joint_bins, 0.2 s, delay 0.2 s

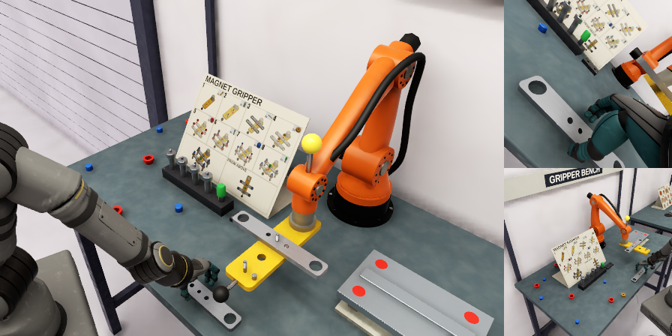R joints 36 10 14 141 92 20 -126, 400 -56 24, 0 0 -100, 96 28 0, 49, tips 13 8 104, 18 70 105, 3 70 106. Torso joints 553. Base. Camera 204 -597 782, 42 68 -60, 86 -52 1

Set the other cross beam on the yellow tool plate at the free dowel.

128 131 128 128 135 128 119 155 128 128 128 128 128 128 128 128 128 128 128 128 128
